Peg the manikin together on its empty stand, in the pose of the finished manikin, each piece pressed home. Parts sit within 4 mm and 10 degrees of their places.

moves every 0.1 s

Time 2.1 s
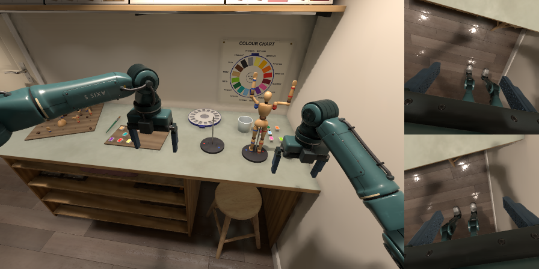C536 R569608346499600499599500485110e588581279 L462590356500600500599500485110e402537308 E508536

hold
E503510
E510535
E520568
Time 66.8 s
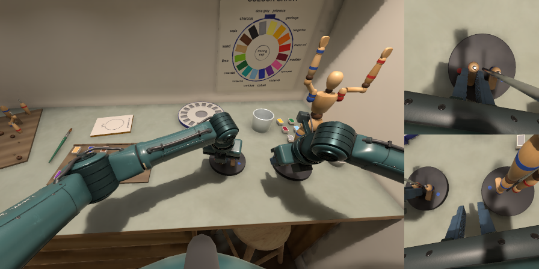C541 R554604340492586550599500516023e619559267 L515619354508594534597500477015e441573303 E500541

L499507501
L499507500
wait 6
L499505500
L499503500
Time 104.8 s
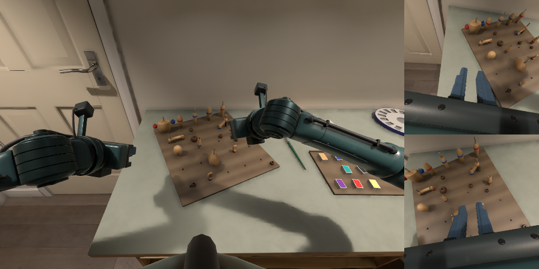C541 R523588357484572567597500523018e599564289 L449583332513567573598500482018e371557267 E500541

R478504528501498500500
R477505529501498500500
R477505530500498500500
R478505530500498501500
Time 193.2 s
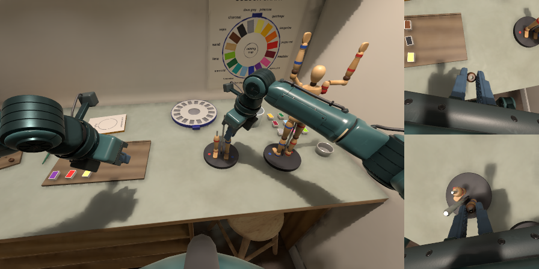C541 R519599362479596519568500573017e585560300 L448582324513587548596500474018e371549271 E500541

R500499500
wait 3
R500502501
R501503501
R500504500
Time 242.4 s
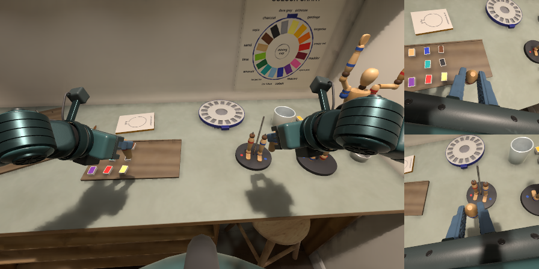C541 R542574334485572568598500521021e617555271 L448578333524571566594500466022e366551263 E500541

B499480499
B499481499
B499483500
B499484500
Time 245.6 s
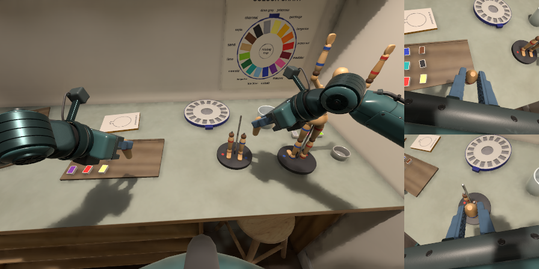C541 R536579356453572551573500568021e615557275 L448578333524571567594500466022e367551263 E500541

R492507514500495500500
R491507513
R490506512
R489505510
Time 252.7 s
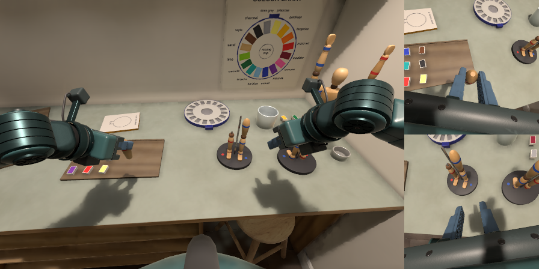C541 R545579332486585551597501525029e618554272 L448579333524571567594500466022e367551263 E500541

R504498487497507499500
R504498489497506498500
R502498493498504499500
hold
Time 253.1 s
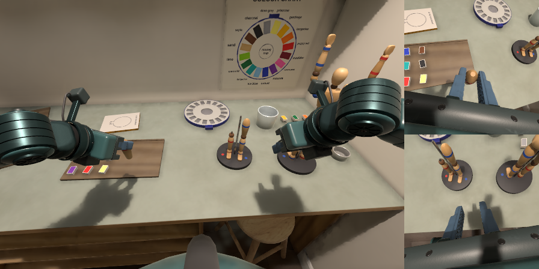C541 R546578327491587549599500517029e617553273 L448579333524571567594500466022e367551263 E500541

hold
hold
L506500503500503500500
L512500506500506500500
L515500508500507500500
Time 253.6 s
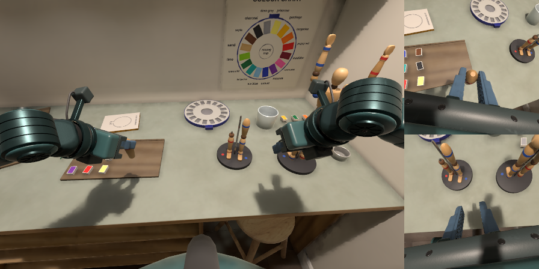C541 R546578327491587549599501517029e617553273 L451579334527571565592500462022e368552265 E500541

L515500508500507500500
L516499507500508500500
L516498507500509500500
L517498507500509500500
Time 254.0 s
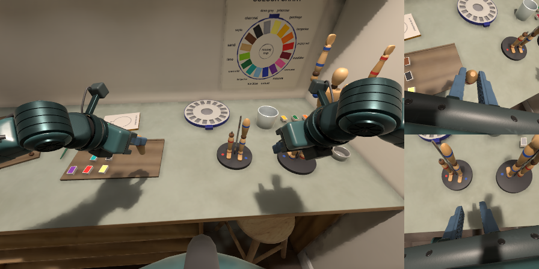C541 R546578327491587549599501517029e617553273 L457578337534571562587500452022e371553270 E500541

L519499508500509500500
L520500509500510500500
L520499510500510500500
L521499510500511499500
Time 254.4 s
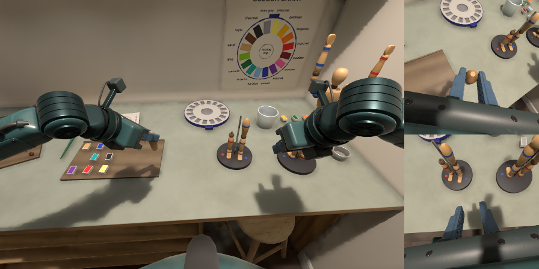C541 R546578327491587549599501517029e617553273 L465578341542571556580500440022e376555276 E500541

L524500510500511500500
L525500510501512500500
L526499511501512500500
L526499511500512500500
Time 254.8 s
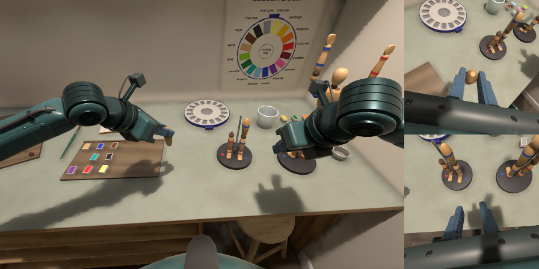C541 R546578327491587549599501517029e617553273 L474578344550571550570501428022e382557283 E500541

L526500511500513500500
L526500511500513500500
L526499512500513499500
L526499511500513500500
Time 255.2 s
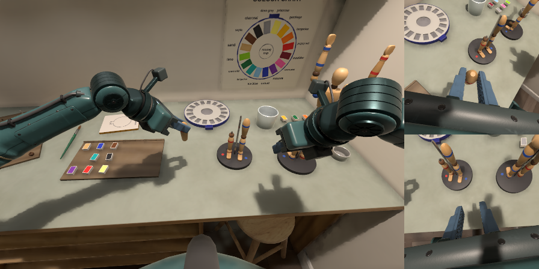C541 R546578327491587549599501517029e617553273 L485578349559571539555500417022e391558291 E500541

L525500510500513500500
L524500511500512500500e522497516
L524500512500512500500
L523500512500512500500
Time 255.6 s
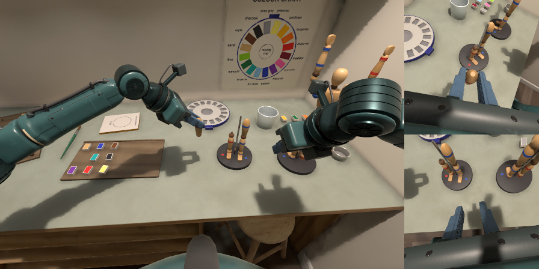C541 R546578327491587549599501517029e617553273 L497578354565571526536500407022e401557298 E500541

L523501511500512500500
L521499510500511500500
L520498509500510500500
L518497508501509500500
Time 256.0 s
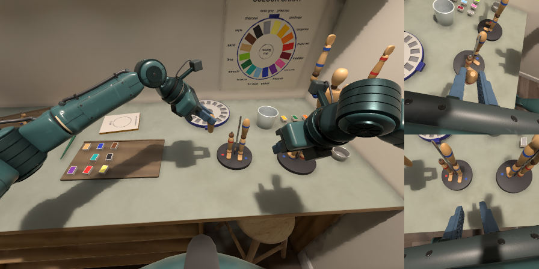C541 R546578327491587549599501517029e617553273 L505578357568571515522500402022e412557304 E500541

L517498508501509500500
L518499508500508500500
L519501507500508500500
L519504505500506500500
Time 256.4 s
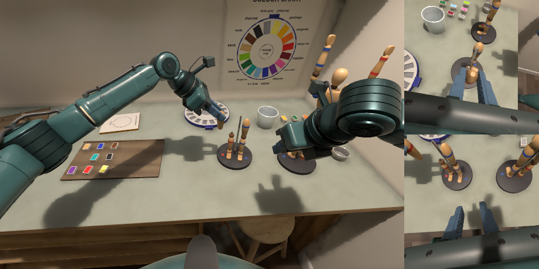C541 R546578327491587549599501517029e617553273 L514578361570571505508500400022e422556307 E500541

L519506504500503500500
L519507502
L518507501
L511505501
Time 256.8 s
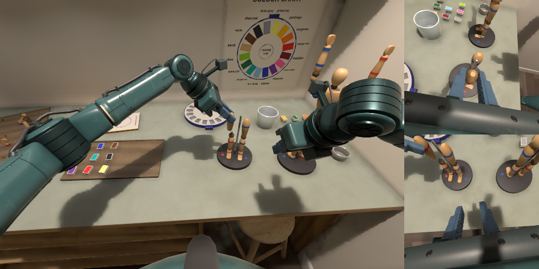C541 R546578327491587549599501517029e617553273 L522580362570571503505500400022e430556309 E500541

hold
L500501500
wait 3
L500500500
L501500500
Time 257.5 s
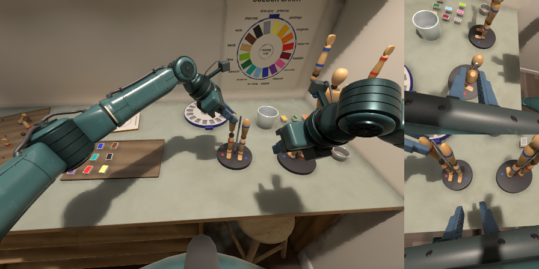C541 R546578327491587549599501517029e617553273 L523581362570571504505500400022e431556309 E500541

L502501501
L502502501
hold
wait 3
L500501500
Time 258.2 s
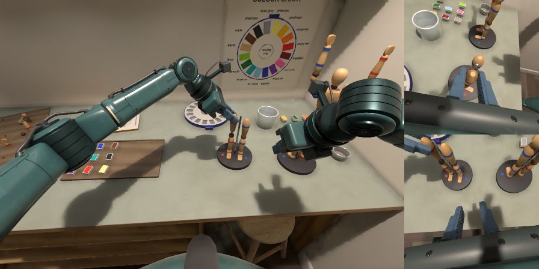C541 R546578327491587549599501517029e617553273 L523582362570571504505500400022e432556309 E500541

L501502500
L501503500
L501503500
L500503500
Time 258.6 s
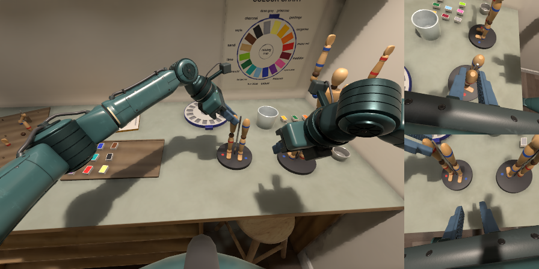C541 R546578327491587549599501517029e617553273 L524583362570571504505500400022e432557308 E500541

L500503500
L499504500
L500504500
L500503500
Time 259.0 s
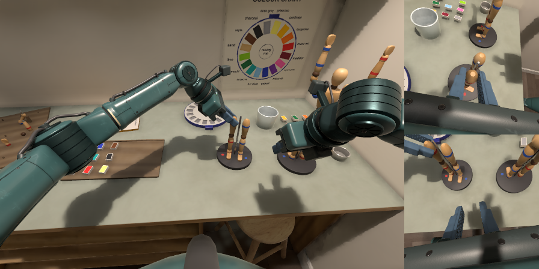C541 R546578327491587549599501517029e617553273 L523584362570571504505500400022e432558308 E500541

L500502500
L500503500
L500504500
L499505500
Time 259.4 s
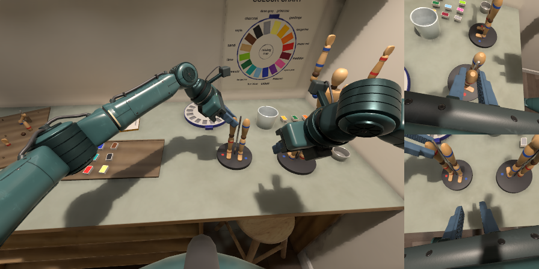C541 R546578327491587549599501517029e617553273 L523585362570571504505500400022e432558308 E500541

L500506500
L500507500
hold
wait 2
L500506501
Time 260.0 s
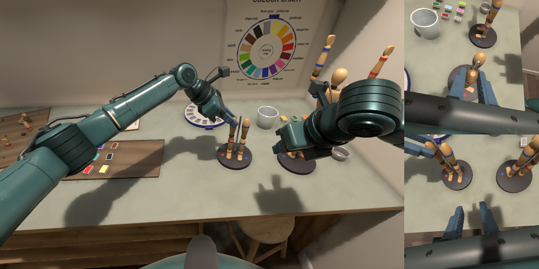C541 R546578327491587549599501517029e617553273 L523585362571570504505500400022e432559308 E500541

L500504501
L499502501
L499500500
L499499500
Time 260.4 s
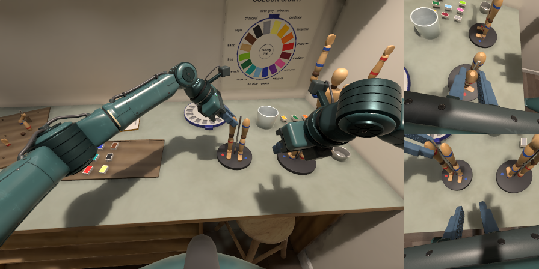C541 R546578327491587549599501517029e617553273 L523584362571571504505500400022e432558308 E500541

L500498500
R500500500
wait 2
L499499500
L499501500500500500515
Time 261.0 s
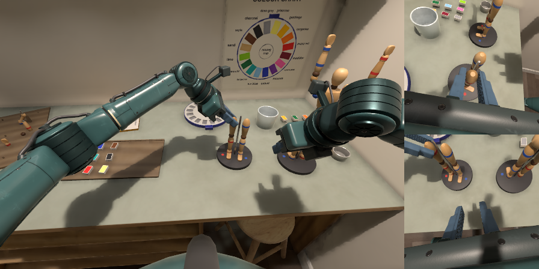C541 R546578327491587549599501517029e617553273 L523585362570571503505500400022e432558308 E500541

L499501500500500500508
hold
hold
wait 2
L491497499e490497500
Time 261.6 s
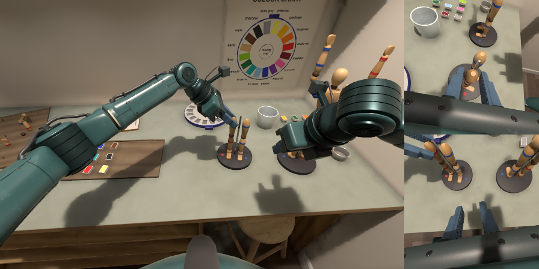C541 R546578327491587549599501517029e617553273 L523585362570571503505500400030e432558308 E500541

L482493499e481496499
L476491497500498500500
L476492494500495500500
L476494492500492500500
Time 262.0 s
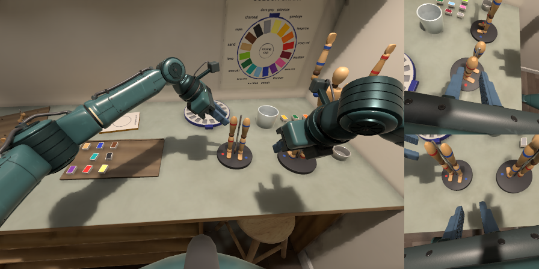C541 R546578327491587549599501517029e617553273 L514581361570571506509500400030e422557307 E500541

L477496490500490501500
L477497487499489501500
L476497485499489501500
L473498485499488501500
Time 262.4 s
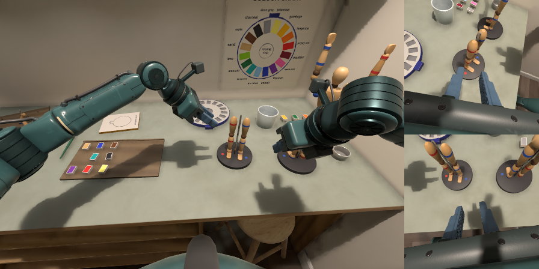C541 R546578327491587549599501517029e617553273 L504579356567572517524500403030e409557303 E500541

L471497486500487501500
L471497485500486501500
L471496485499485501500e470493482
L470498486499485501500e472493482
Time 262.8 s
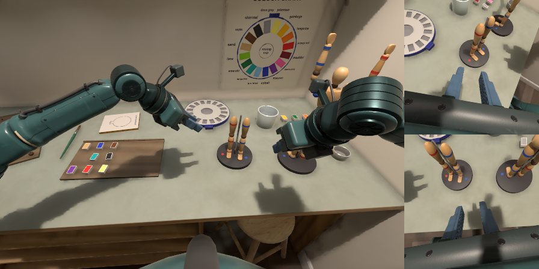C541 R546578327491587549599501517029e617553273 L492578350561573530544500410030e396556296 E500541

L469499487499485501500e473495481
L470500487499485501500e476497481
L471497488499485500500
L470498488499485501500
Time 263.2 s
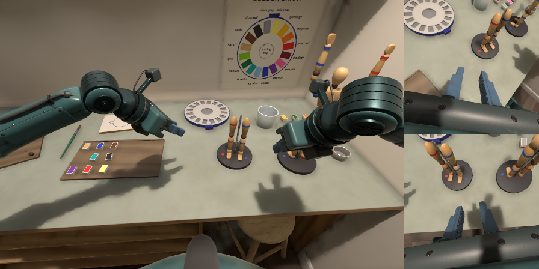C541 R546578327491587549599501517029e617553273 L481578345554574541560500420030e385554287 E500541

L469499488499485501500
L471500489499485501500
L473500489499486501500
L475499489499487501500
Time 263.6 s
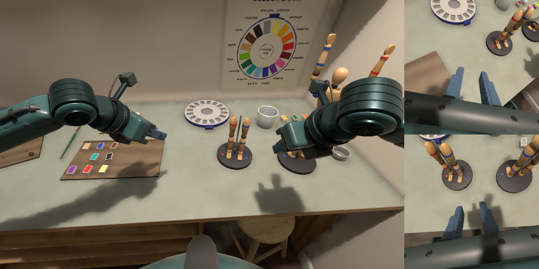C541 R546578327491587549599501517029e617553273 L467577340542575552578500437030e378553280 E500541

L477499490499488500500
L478500491499489500500
L480500492499489501500
L481500492499490501500
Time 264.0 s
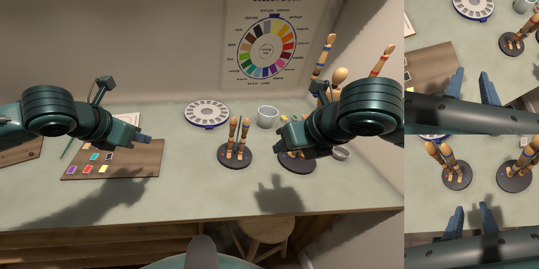C541 R546578327491587549599501517029e617553273 L458577337532576557587500451030e373551273 E500541

L482500492499491501500
L482500492499491501500
L484500493500492500500
L489500496500495500500
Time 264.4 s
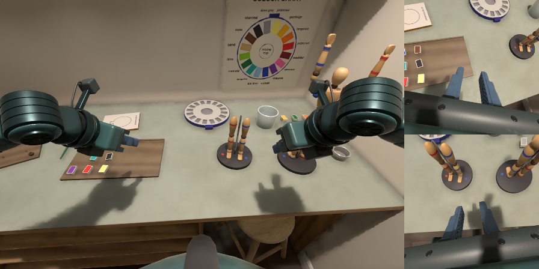C541 R546578327491587549599501517029e617553273 L451577334525576560592500462030e370550268 E500541

hold
hold
hold
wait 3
B500502500
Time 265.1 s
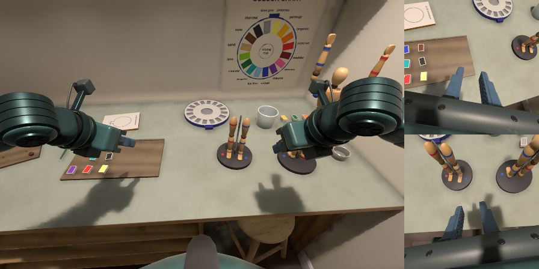C541 R546578327491587549599501517029e617553273 L449577333523576560593500464030e369549267 E500541

B500504500
B500507500
B501508501
B501510501
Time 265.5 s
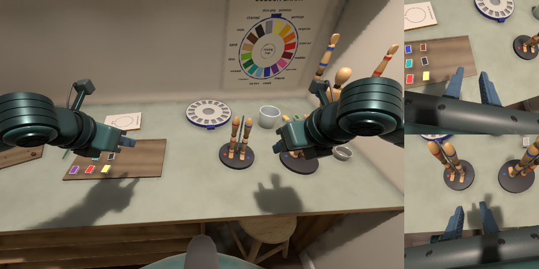C541 R546578327491587549599501517029e617553273 L449577333523576560593500464030e369549268 E500541

L500500500 B501511501
B500513500
B501514501
B501516501
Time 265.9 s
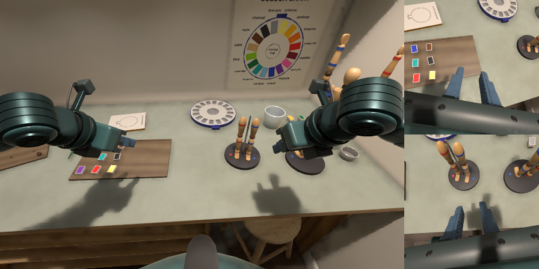C541 R546578327491587549599501517029e617553273 L449577333523576560593500464030e369549268 E500541

B501518501
B501520501
B501521501
B501523501
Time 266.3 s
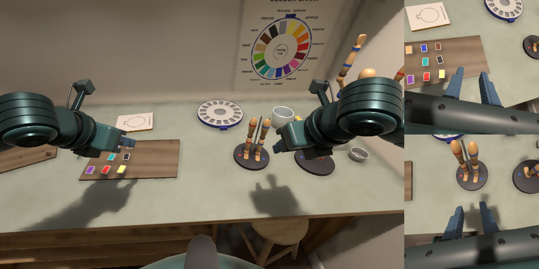C541 R546578327491587549599501517029e616553273 L449577333523576560593500464030e368549268 E500541

B501524501
B501526502
B502527502
B502528502
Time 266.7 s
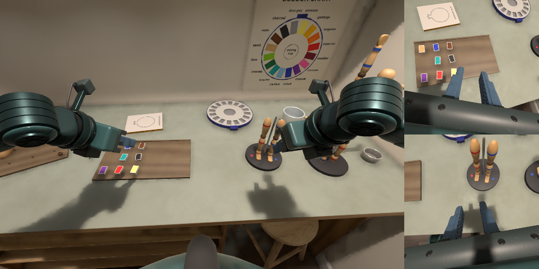C541 R546578327491587549599501517029e617553273 L449577333523576560593500464030e369549268 E500541

B502529501
B501531501
B502533502
B502534502
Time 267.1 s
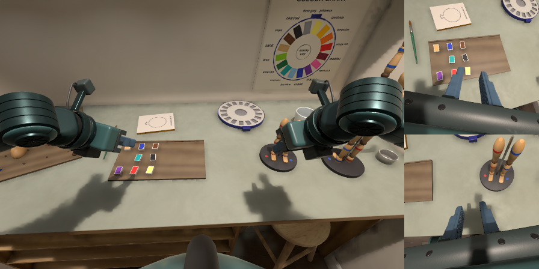C541 R546578327491587549599501517029e617553273 L449577333523576560593500464030e369549268 E500541

B502534502
B502535502
B502536502
B502537502
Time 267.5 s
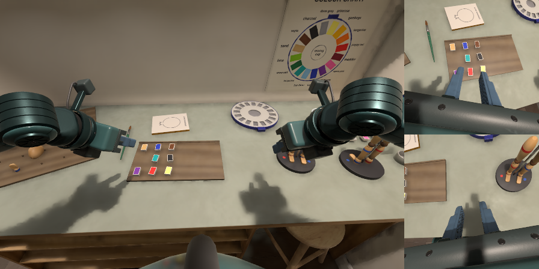C541 R546578327491587549599501517029e617553273 L449577333523576560593500464030e369549267 E500541

B502538502
B502539502
B502540502
B502540503
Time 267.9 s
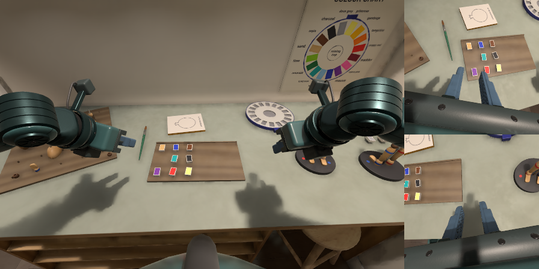C541 R546578327491587549599501517029e617553273 L449577333523576560593500464030e369549267 E500541

B502541503
B502541502
B502542502
B502542502
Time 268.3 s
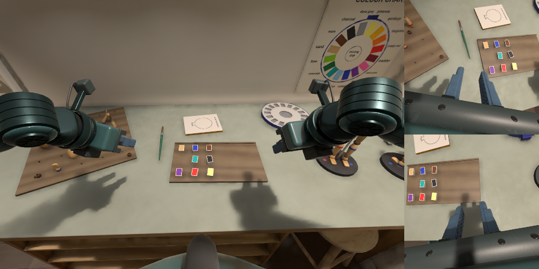C541 R546578327491587549599501517029e617553273 L449577333523576560593500464030e369549267 E500541

B502542503
B502542503
B503542503
B503543502
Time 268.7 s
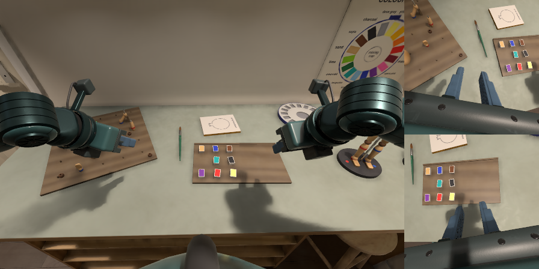C541 R546578327491587549599501517029e617553273 L449577333523576560593500464030e369549268 E500541

B502543502
B502543502
B502542502
B502541502
